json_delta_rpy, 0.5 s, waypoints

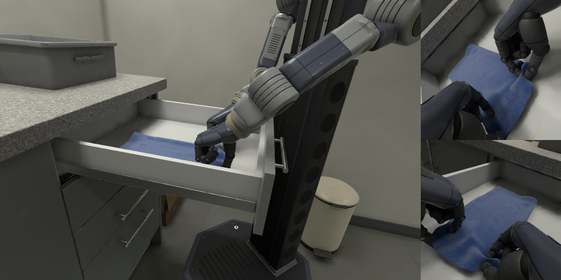R 158 -51 777, 21 36 -91, 87 -50 0, 0, tips 16 39 122, 16 58 123, 7 43 66, -10 40 59, -21 40 53. L 225 29 778, 0 0 -100, -42 91 0, 14, tips 15 -26 124, 15 -68 126, 6 -43 75, -10 -40 67, -22 -39 60. Camera 495 420 1067, -49 -77 -41, -85 52 7

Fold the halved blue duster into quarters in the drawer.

{"right": {"position": {"x": 0.0, "y": 0.1, "z": -0.3}, "thumb": {"thumb_x": 4.1, "thumb_y": 33.2, "thumb_z": -17.6}, "index": {"index_x": 7.3, "index_y": -34.1, "index_z": -18.3}, "middle": {"middle_x": 0.0, "middle_y": 1.0, "middle_z": -2.9}, "ring": {"ring_x": 0.5, "ring_y": 1.0, "ring_z": -1.2}, "little": {"little_x": -0.2, "little_y": 1.7, "little_z": -2.1}}, "left": {"position": {"x": -0.6, "y": 0.4, "z": -2.4}, "rotation": {"roll": 0.1, "pitch": 0.1, "yaw": 0.0}, "grip": 0.03, "thumb": {"thumb_x": -0.1, "thumb_y": -7.7, "thumb_z": 0.1}, "index": {"index_x": 1.0, "index_y": 9.4, "index_z": 0.2}, "middle": {"middle_x": -0.1, "middle_y": -0.1, "middle_z": 0.2}, "ring": {"ring_x": 0.0, "ring_y": 0.0, "ring_z": 0.1}, "little": {"little_x": 0.2, "little_y": 0.0, "little_z": 0.1}}}
